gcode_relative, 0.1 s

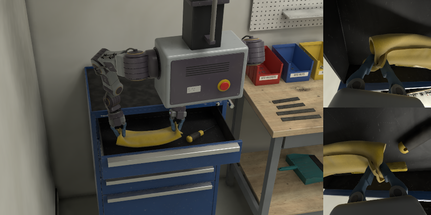R 305 -19 86, -27 17 -95, -7 -99 -15, 7. L 322 244 86, -28 -14 -95, -7 -98 16, 7. Base. Camera -1368 526 1363, 80 -23 -55, -27 -96 1

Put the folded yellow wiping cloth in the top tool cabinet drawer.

T1 G91 G1 X-0.5 Y-0.9 Z-12.4 A0.0 B0.0 C0.0 S5.5
T2 G91 G1 X0.2 Y-0.2 Z-11.9 A0.0 B0.0 C0.0 S4.1
